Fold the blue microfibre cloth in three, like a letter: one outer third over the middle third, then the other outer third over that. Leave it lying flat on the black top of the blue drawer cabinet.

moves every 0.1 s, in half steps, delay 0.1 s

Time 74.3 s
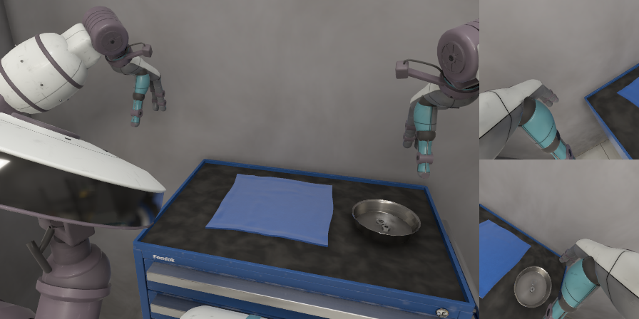C525 R591575417500600499526501596119t521486652i530630654m506630655e606540280 L439577492500600500474500404119t522514652i530370654m506370654e340581428

hold
R494502500t500503501i500497501m500496500 L506502493t500497501i500503501m500504500
R484506502t500507501i500493501m500493500 L515504483t500493501i500507501m500507500
R465512503t500510501i500490501m500490500 L535510463t500490501i500510501m500510500
R444522504t500510500i500490500m500490500 L555518442t500490500i500510500m500510500
R430528508t500510500i500491500m500490500 L569522429t500490500i500509500m500511500
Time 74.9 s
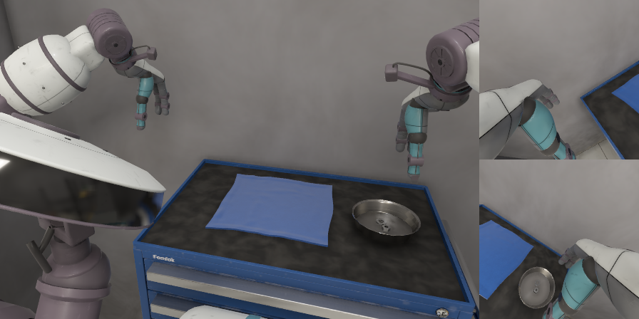C525 R587577417500600499526501596108t521494653i530621655m506623654e606539281 L443578488500600501474501404108t522506653i530379655m506377654e341581428

R426532509t500510500i500491500m500490500 L572524425t500490500i500509500m500511500e532494516
R428534508t500510500i500490500m500489500 L572526425t500490500i500510500m500511500e539490517
R429536506t500511500i500490500m500489500 L572528425t500489500i500510500m500510500e544494520
R433540504501498502500t500511500i500490500m500489500 L573530427t500489500i500510500m500510500e549500522
R435542508t500510500i500490500m500489500 L571532428t500490500i500510500m500510500e540480515
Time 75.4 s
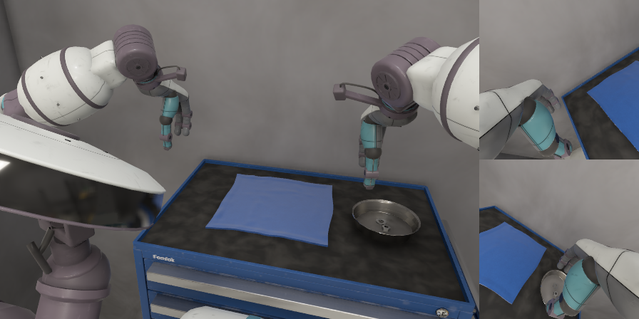C525 R567586419500600499527501596072t521512653i530604655m506604654e602532286 L463585466500600501474501404071t522488653i530396655m506396654e350581432

R438546507t500510500i500489500m500489500 L569538429498498501500t500490500i500511500m500511500e539470513
R439552504t500509500i500489500m500489500 L567540429t500491500i500511500m500511500e544472513
R445554506t500509500i500493500m500494500 L566546432t500491500i500507500m500510500e542466510
R449560507t500508500i500494500m500495500 L565554434t500492500i500506500m500505500e546480513
R455564505t500501499i500496499m500498499 L560560438t500497500i500504500m500503500e551498517
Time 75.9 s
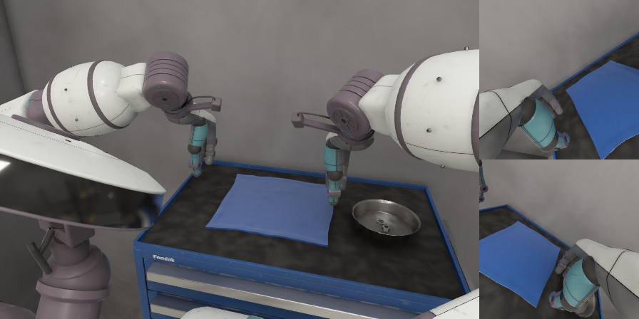C525 R552597421500600499526501597043t521525653i530589655m506589655e598526294 L479595450499600501475500403043t522475653i530411655m506412655e362574436

R463570504t501511498i500488498m500493499 L555570442t500497500
R474568504t500501500i500499500m500498500 L543574456t500498499i500504499m500502499
R482564503t500503500i500498500 L529578470t500493498i500506498m500503499
R490548502t501511497i500494498m500496499 L517562483499500498500t499500500i500501500m499500500
R496532500t500499500i500502500m500501500 L507544491t499501501i500497501m500499501e501518504
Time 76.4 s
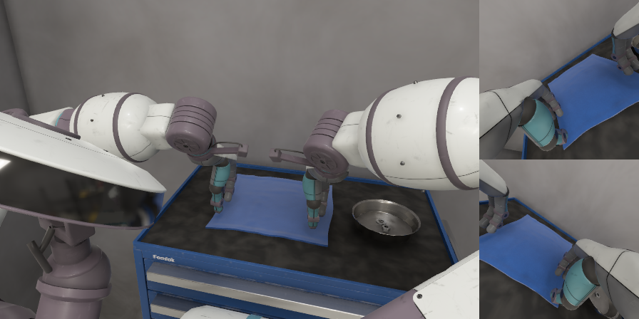C525 R543616422500600499526501597030t522533652i530582654m506584654e596523304 L492615436499600500475500403028t522467652i530419654m506416654e374578440

R499516498502498499500t499496501i500505501 L501522497t500502501e500508500
Rt499493502 L499506498e500504500
Le500502500
hold
hold
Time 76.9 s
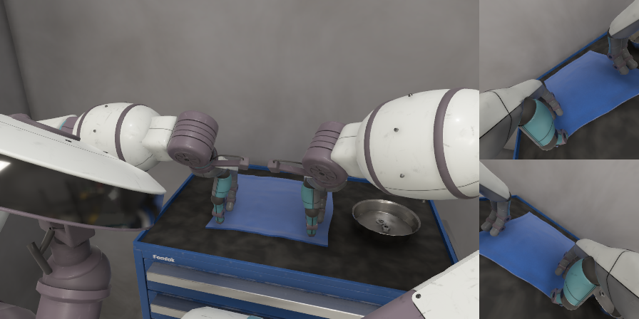C525 R543619422500600500525500597033t521532653i530584654m506585654e597525305 L492619435500600500475500403033t521469653i530415655m506415655e375581441

hold
R500504500 L500504500
R502516499 L500516500
R503526501498502501500 L500528500498500501500
R503528501 L500530500
R500524500 L500524500
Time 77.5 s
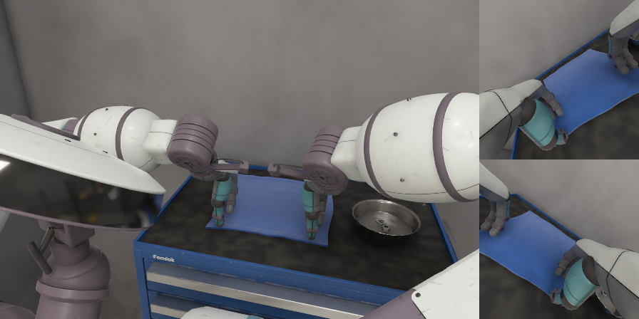C525 R543621422500600500525500597033t521531653i530584654m506585654e597525307 L492621435500600500475500403033t521469653i530415655m506415655e375583441

R499516498 L499516498
R500510500
R501508502 L499510498
R501508502500500500500m500499501 L500508500
hold
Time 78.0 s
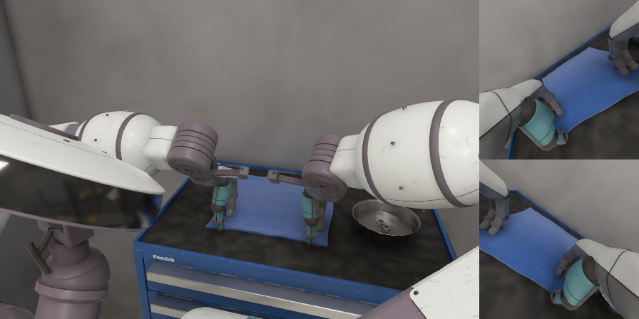C525 R543625422500600500526500597033t521531653i530584654m506585654e598526308 L492624435500600501475501403033t521469653i530415655m506415654e375585441

Li501501500
hold
Rm500501500 Lm499500500
Rt500502500i500499500m500498500 Lt500498500i500503500m499502500
Rt500505500i500496500m500495500 Lt500495500i500505500m500505500
R500506500 L500506500i500505500
Rt500504500i500496500m500496500 Lt500496500i500505500m500505500
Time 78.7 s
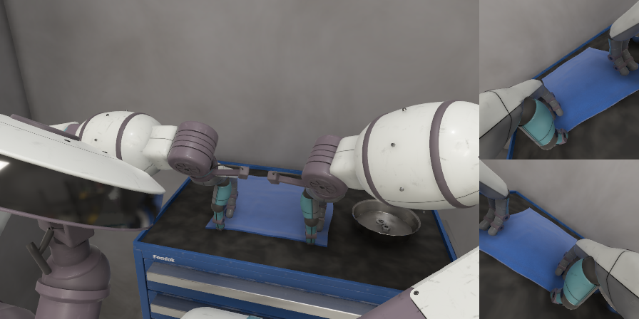C525 R543625422500600501526499597029t521533653i530583654m506582654e598526308 L492624435500600500475501403029t522467653i530417655m506417654e375585441

Rt500504500i500496500m500496500 Lt500496500i500505500m500504500
Ri500496500m500496500 Lt500496500i500505500m500504500
Rt500504500i500496500m500496500 Lt500496500i500506500m500504500
Rt500504500i500496500m500496500 Lt500496500i500506500m500504500
Rt500504500i500496500m500496500 Lt499496500i500506500m500504500
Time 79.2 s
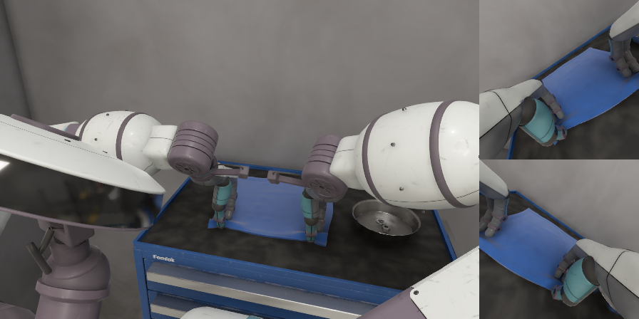C525 R543625422500600500526500597016t522539653i529577654m506575654e598526308 L492624435500600500475500403015t522460653i530425655m506424654e375585441

Rt500504500i500496500m500496500 L500508500t499496500i500506500m500504501
Rt500504500i500496500m500496501 Lt500496500i500506500m500504501
R502508499t500504500i500496500m500496501 Lt500495500i500507500m500505500
Rt500505500i500495500m500496500 L500506500t500495500i500507499m500506500
Rt500506500i500499500m500495500 Lt500494500i500502499m500506500
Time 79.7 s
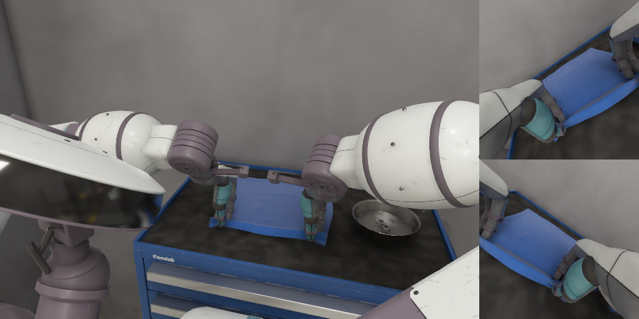C525 R543625422500600500526500597007t522543654i529572655m506569655e598526308 L492624435500600500475500403003t521455654i530432656m506431655e375585441

R502506499t500502499m500495500 Lt500498499m500506499
Rm500495500 Lt500495498i500506498m500501499
Rt500504499i500499500m500500499 Lt501483494i499515495m500505497
Rt501517495i500491497m500497498 Lt503471489i499522491m501509495
Rt502529490i500484494m500493496 Lt504463485i498526489m501511495
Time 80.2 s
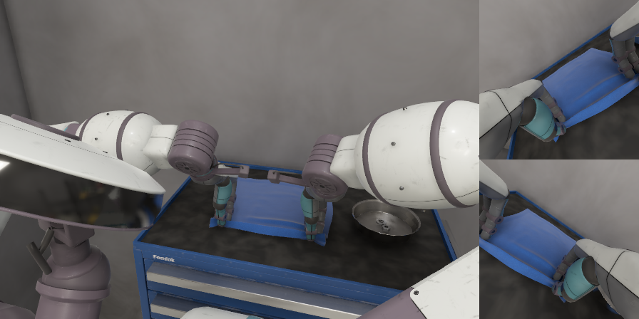C525 R543625422500600500526500597002t522544654i529570655m506564654e598526308 L492624435500600500475500403000t521455654i530435655m506436654e375585441

R500506500t503534485i499480491m501490495
R500506500i499480491 L500506500
L500506500
Lt504463484
hold
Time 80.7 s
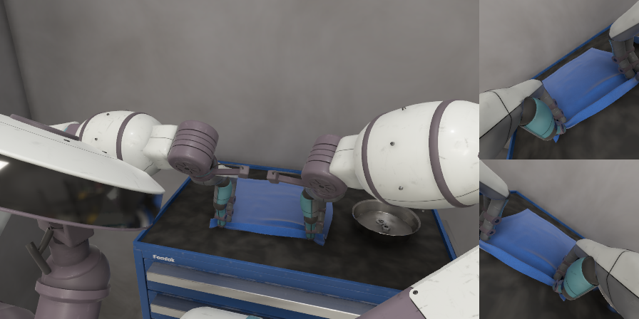C525 R543625422500600500526500597000t522549653i529569654m506564654e598526308 L492624435500600500475500403000t522454654i531437655m506438654e375585441

hold
R503498503498500501500 L501496504498500501500
R503486507494500502500 L503484507496500501500
R505468519491500504500 L505468519492500501500
R508454531488500502500 L508456531488500502500
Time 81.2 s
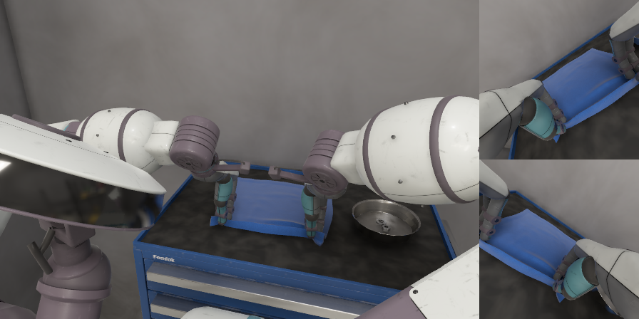C525 R544623423499600498526503597000t522549653i529569654m506564654e597526308 L493622436499600498475498403000t522454654i531437655m506438654e375584441

R510456543488500502500 L511458545486500503500e508478499
R512470553486500503500 L514470554486502503500
R515488561486500503500 L517488562488502502500i497524489
R515506563486500503500e497514563 L515506563488500502500m500509495
R513520555489500504500e513536561 L513520557488500502500
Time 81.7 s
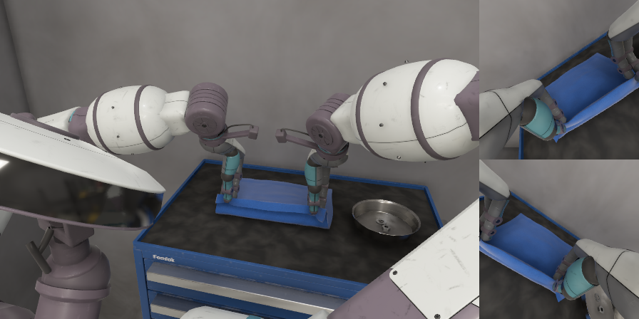C525 R547615435496599486526515596000t522549653i529569654m506564654e592521318 L496614448496599486474485405000t521454654i531437655m506438654e378581441

R512530543491500504500e512536553 L512530543491500504500
R508528527494500502500 L510528526494500502500
R503518514 L503518514
R500506504500500500500 L498506505499500498500
L498502501
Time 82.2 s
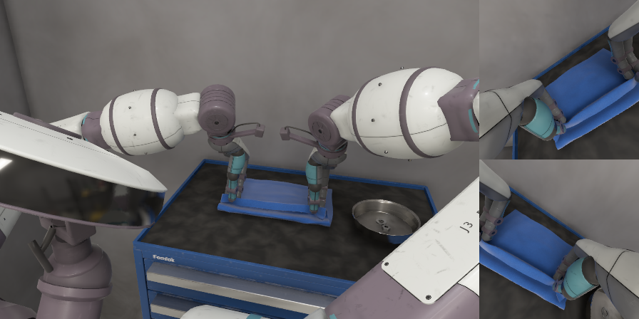C525 R549621443494598479525522594000t522549653i529569654m506564654e593527330 L498620457494598479475478406000t521454654i530437655m505438653e381585442

R502500499
R503502501
hold
hold
Rt503532486
Rt502521491i500488495m500498498 Lt503475490i499513495m501501498
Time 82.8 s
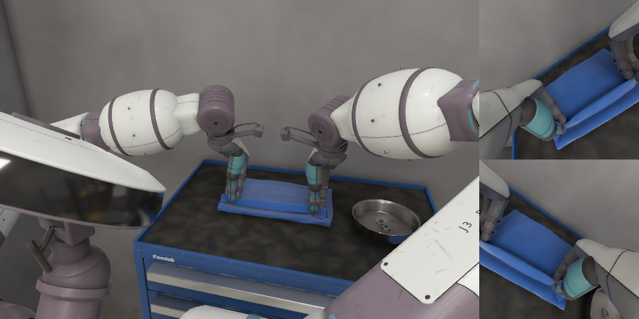C525 R549621443494598479525522594000t522549653i529569654m506564654e593527330 L498620457495598479474478406000t521454654i530437655m505438653e381585442

Rt500500498i501504499m499511500 Lt501497497i500494499m501487500
Rt499485500i501514500m500518501 Lt500513499i499482500m501483501
Rt499481500i500516500m500519501 Lt500516500i499480500m501483501
Rt499483501i500512501 Lt500516501i499483499m500487501
Rt500494500i500504500m500504500 Lt500506500i500494499m500493500
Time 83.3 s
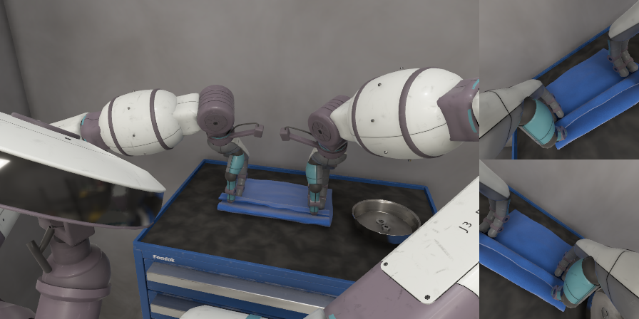C525 R549621443494598479525522594029t521534653i530583654m506583654e593527330 L498620457495598479474478406027t521466653i530418655m506420654e381585442

hold
Ri500499500 L501500502502500499500t500499500
R502500506511500496500 L502498506512500498500i500501500
R502498512523500493500 L502498512522500496500
R506496526529500493500 L507498525528500494500
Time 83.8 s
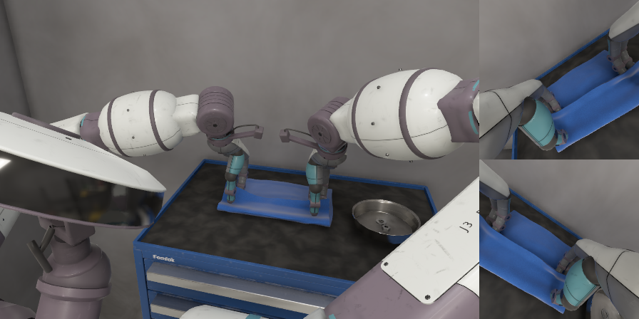C525 R549621444496599484526516595034t521531653i530585654m506585654e593527329 L499620458496599484474484405033t521469653i530415654m506415654e380585442

R511498541528500494500e513518501 L511500541528500494500e493494498
R515502556518500495500e517534521 L515502556518500495500
R520504563e506530538 L516504564
R519504568 L517504566
R517500566e495522547 L517502566502500499500
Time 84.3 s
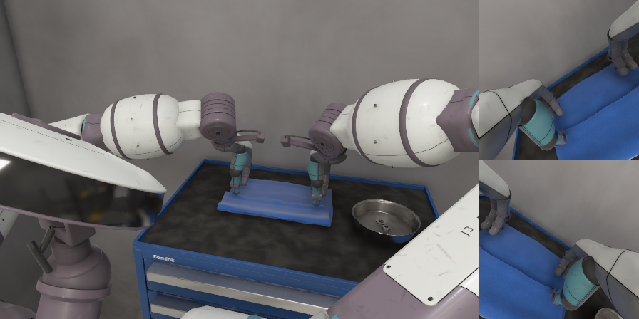C525 R553621457500600499526501597033t521531653i530585654m506585654e595531332 L502620471499600499474499403033t521469653i530415654m506415654e380584442

R516500564e503534546 L514500565
R519502561e500532545 L515502563
R514504548 L514504548
R508502531 L508504531
R502498512 L501500513
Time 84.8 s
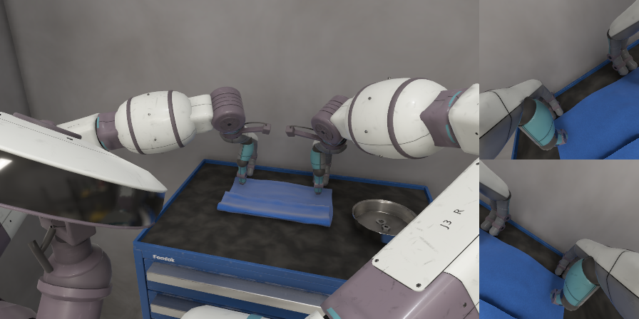C525 R557622472500600499526501597033t521531653i530585654m506585654e594536343 L506621486499600499474499403033t521469653i530415654m506415654e386585443

hold
R501500497
hold
R501502502
hold
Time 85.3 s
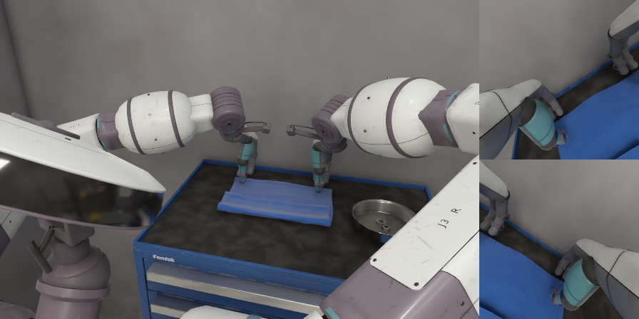C525 R558622473500600500526500597033t521531653i530585654m506585654e594537344 L506620487500600500474500403033t521469653i530415654m506415654e386586443

R500504500 L500504500
R500514500500498500500 L502512499500498500500
R502520499 L502520499
R503520501 L503520501
R500514500 L501514502
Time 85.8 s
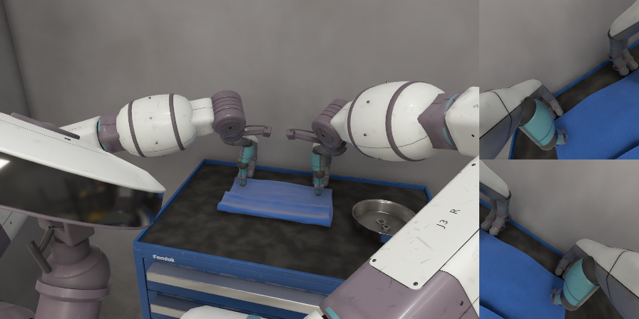C525 R558624473500600500525500597033t521531653i530585654m506585654e594538345 L507623487500600500475500403033t521469653i530415654m506415654e387587443

R499510498 L500508500
R500510500t500502500 L500510500
Rt501504500i500497500m500499500
Rt501507499i500495499m500497499 Lt501501500
hold
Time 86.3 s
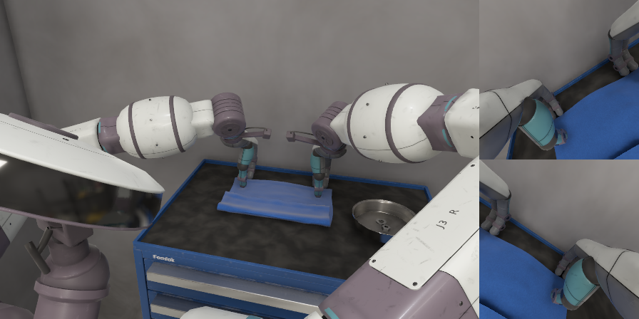C525 R558625473500600500525500597030t521533653i530583654m506584654e594538346 L507624487500600500475500403032t521468653i530415654m506415654e387588443

Rm500498500
Rt500501500i500500501
Rt500498501i500501501m500500501 Lt501496500i500502500m500501500
Lt501493499i500504500m500502500
Rt500499501m500499500 Lt501492499
Rt500506499i500495499m500496499 Lt501485497i500509498m500505499
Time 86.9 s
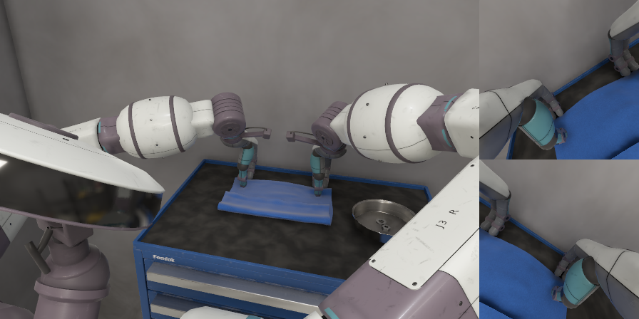C525 R558625473500600500525500597024t522537652i530581654m506582654e594538346 L506624487500600500475500403027t521465652i530418654m506416654e387588443

Rt502517495i500488496m500493497 L501508502t502477493i500515495m500509497
Rt503528490i499481493m500490496 Lt503474491i500517494m500510497
Rt503523491i499485495m500492497 Li500512496m500508498
Rm500495499 L500504500t502484493i500512496m500505499
R500504500t502517494i500487496m500496500 Lt502483493i499514496m500504499
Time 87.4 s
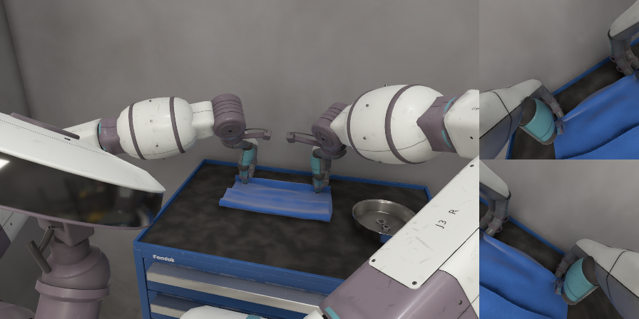C525 R558626473500600500525500597001t522551649i529572652m506572651e594538346 L507625487500600500475500403001t523449649i530427652m506427651e387588443

R500506500t502518493i500486495 L501506502t502482493i499515495m500504499
Rt502519493i500484495m500495499 Lm500504499
R503508501t502519492i500483494m500494498 L501508502t503480492i500516494m500505499
Ri500482494 Li500517494
R501508502t502521491i500482493m501494498 Lm500505499
Lt502479491i499518494m501505498
Ri499482493 Lm501505498
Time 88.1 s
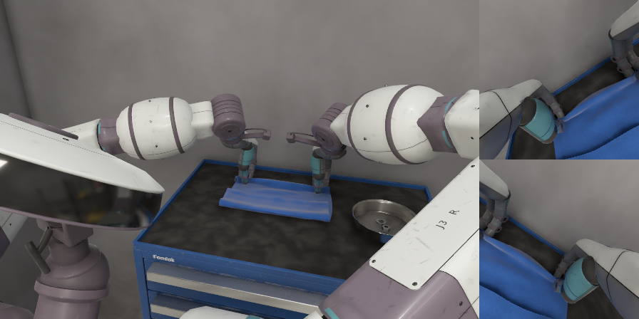C525 R558626473500600500525500597000t523552650i530572653m506568652e594538345 L507625487500600500475500403000t523448650i530428653m506430652e386589443

Ri499481493m500494498 Li499518493m500505498
Rt502522491 Lt503477490m500506498
Li500518493
R500506500t502523490i499481492m501494497 L498506501500500500500i500519493
R499498498502500499500i499480492 L499498498502500499500
R499484492506500498500t502523490 L497484493506500498500
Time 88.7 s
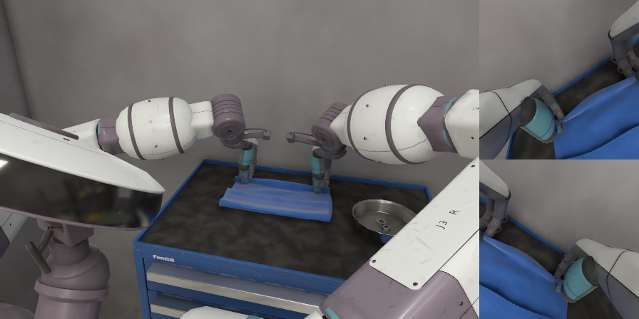C525 R558626473500600500525500597000t523552650i530571654m506568652e594538345 L507624487500600501475501403000t522449650i529428653m506431652e386589443

R497464480511500496500 L494464479512500498500t503476490m500506498
R491448465516500496500m500493498 L491448465516500496500
R486448452518500495500t503524490 L488450451516500496500i500520492e476474494
R485464444516500496500i500479492m500493497 L487466443516500496500t503475489m501507497e476478494
R485486439516500496500m501493497 L485486439516500496500e476486494
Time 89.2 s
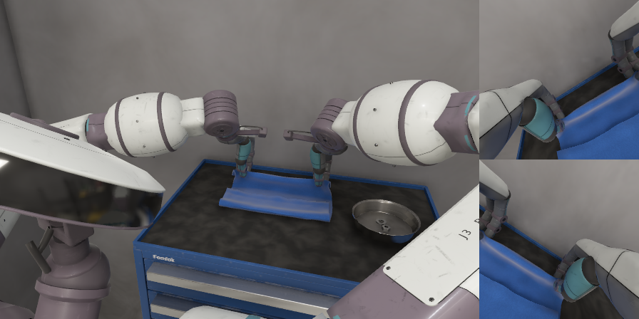C525 R555616466504599512525487596000t523552651i529571654m506568653e597535335 L504614479504599512475513404000t522448651i530428654m505432653e382585442

R485504439514500497500t503525489i500478491m501492496 L485504439514500497500i499521492
R486518446514500497500 L487516445514500497500
R487526456511500496500 L489526455512500498500
R492526473507500497500 L493526471508500499500i499521491m500508497
R495518487504500499500 L499518485t502474489
